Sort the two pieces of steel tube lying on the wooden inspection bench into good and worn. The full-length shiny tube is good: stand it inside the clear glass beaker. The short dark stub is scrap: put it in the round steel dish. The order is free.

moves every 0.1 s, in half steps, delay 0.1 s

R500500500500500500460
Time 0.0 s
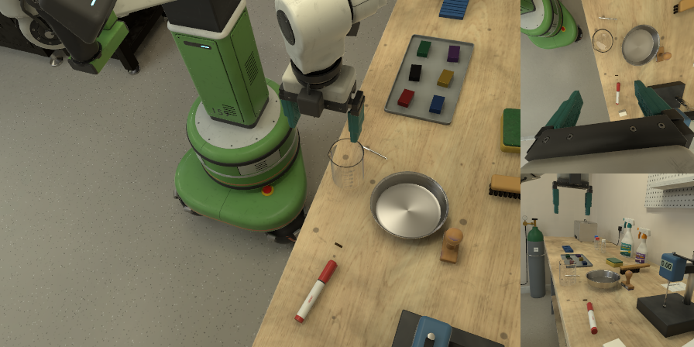C556 R494659369500600500591500460094e466628442

R500512496500502500460e500498500
R500534487500504500460e501502498
R501560479500506500500
R504580472500506500460
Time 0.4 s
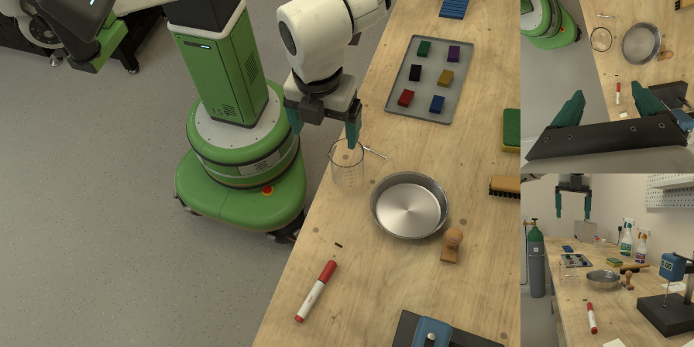C556 R494664367500600500591500458080e466628442

R503594469500508500460e502514488
R500596470500508500464
R502596471500508500500
R503598465498510499500
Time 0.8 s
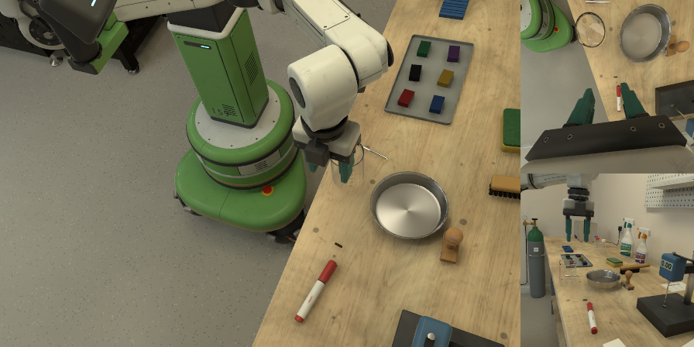C556 R494684361500600501588501453044e466633438

R503598465498510499500
R501596468500508500500
R501596468501508498500
R502594467499508497500
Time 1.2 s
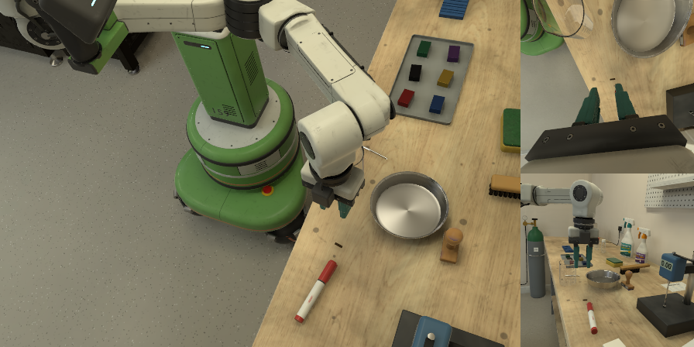C556 R495707353500600501584501446030e465647429

R502580473498506499500
R499556480500506500500
R498530489
hold
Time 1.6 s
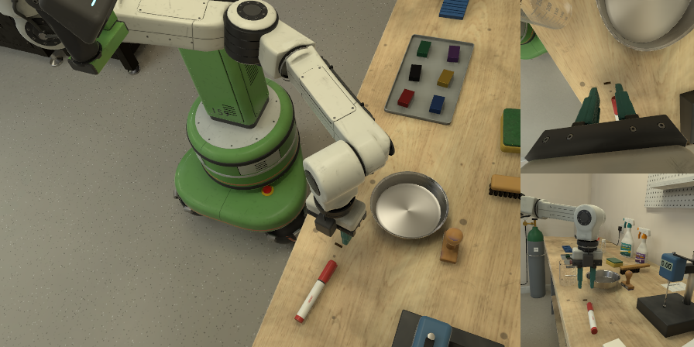C556 R495720348500600501582501443030e463654424

hold
R500498500
R500500500
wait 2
R498502499
R497522501
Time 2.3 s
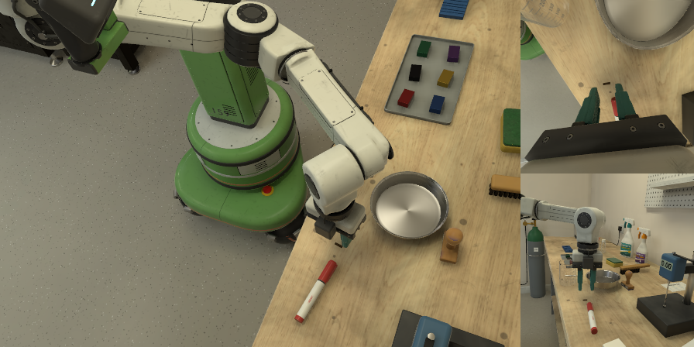C556 R495721348500600500582500443030e463654424

R497544501
R497552501
R498544499e493516495
R500524500
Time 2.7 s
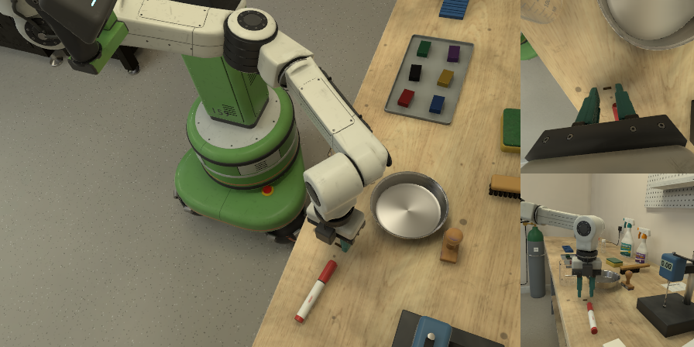C556 R494728348500600501582500443030e462658423

R500508500
hold
R500500500498500499470
hold
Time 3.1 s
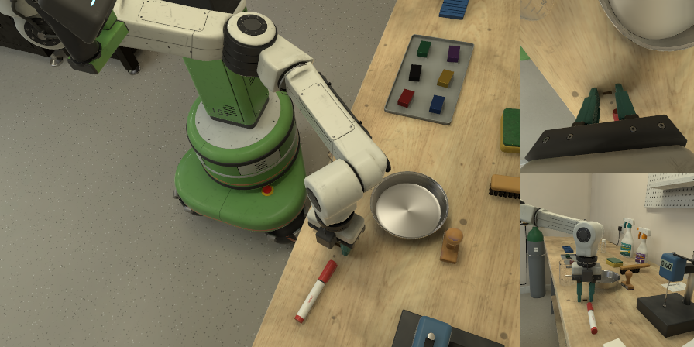C556 R494731348500600500582500443030e461659422

R500498500500500500500
hold
hold
R499500502
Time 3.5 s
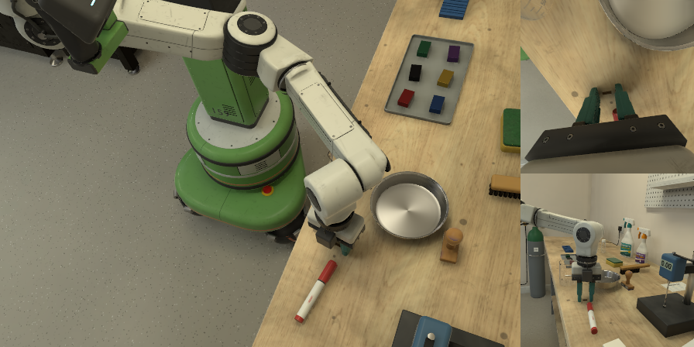C556 R494731348500600500582500443025e461659423

hold
hold
hold
hold
R500482500
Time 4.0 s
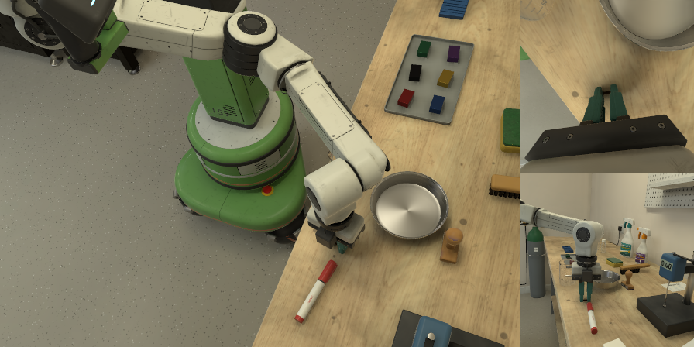C556 R494731348500600500582500443015e461659423

R500462500500504500500
R508444501500512500500
R515438506500520500500
R517446506500520500500
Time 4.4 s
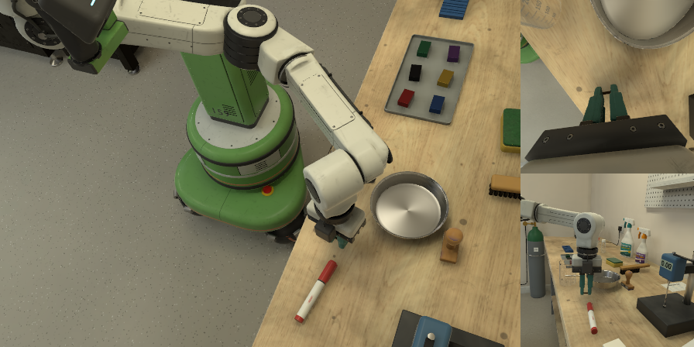C556 R495723348500600500579500438015e462656424

R512462507500516500500
R507480503
R503492503500504500500
hold
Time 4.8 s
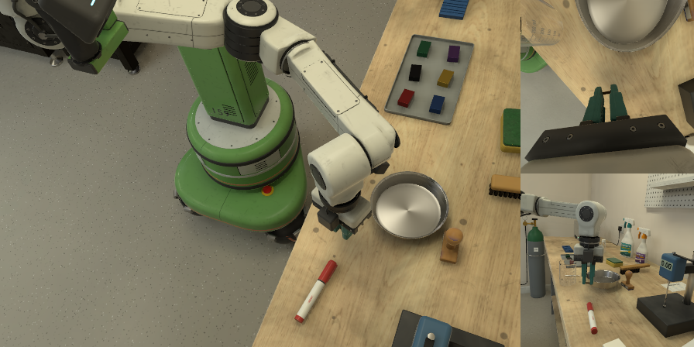C556 R497716349500600500572500431015e464652425

R500500500
hold
R507494503500502500500
R522480510500506500500
R544466521500512500500
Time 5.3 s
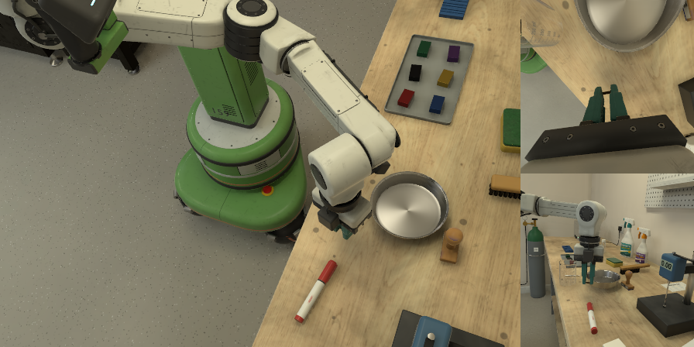C556 R498716349500600500572500430015e464652425

R563460530500520500500e508464496
R577468535500524500500
R583484540501526498500
R583506542501526498500
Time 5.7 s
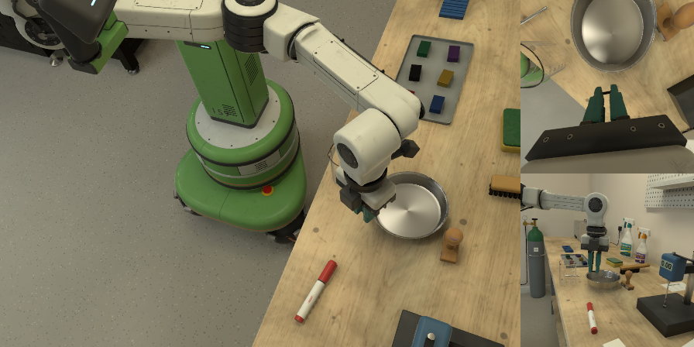C556 R510709355500600500562500421015e465646424

R580524538501524498500
R565532531500520500500
R546532519501514498500
R526522510501508498500
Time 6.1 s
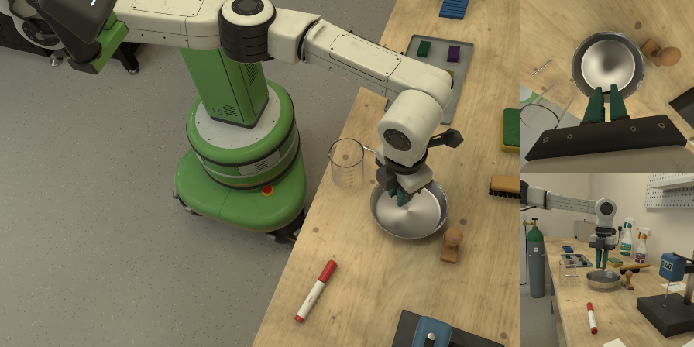C556 R528713363499600500546500411015e463645413

R511510504
hold
R500500500
hold
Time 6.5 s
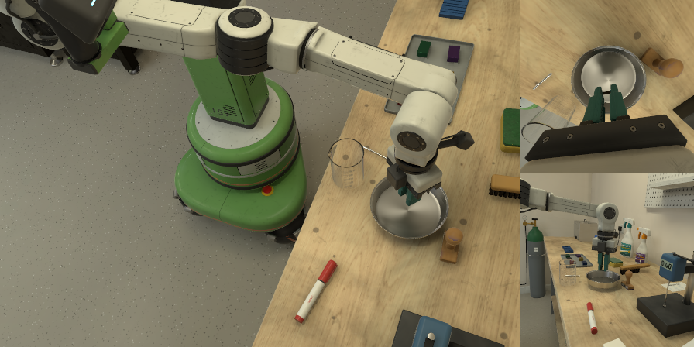C556 R530715364500600500544500410015e463646410

hold
R496514500
R489532502
R484544503
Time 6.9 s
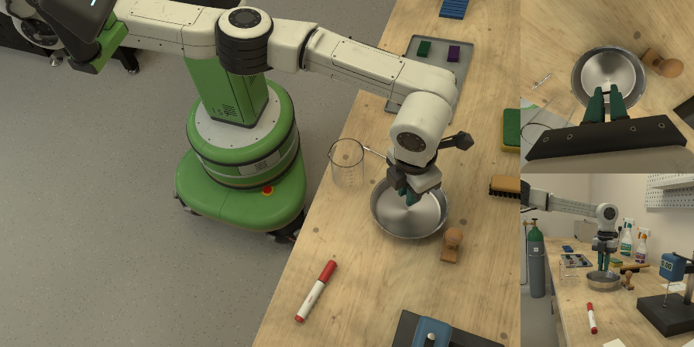C556 R529717364500600500544500410015e462648411

R483546504
R489540502
R493530502500500500514
R498514499498500499509
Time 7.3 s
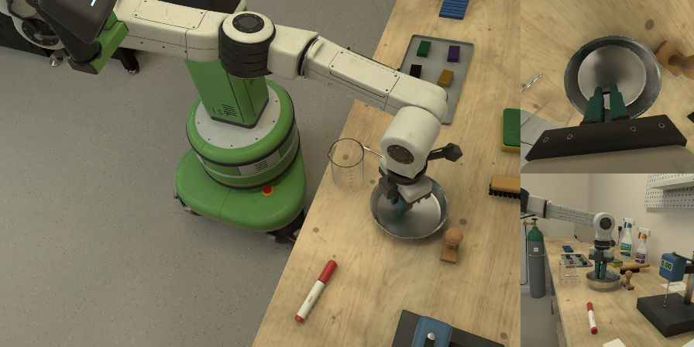C556 R527725364500600501544500410015e462652413

hold
R500500500500500500500
R500500500
hold
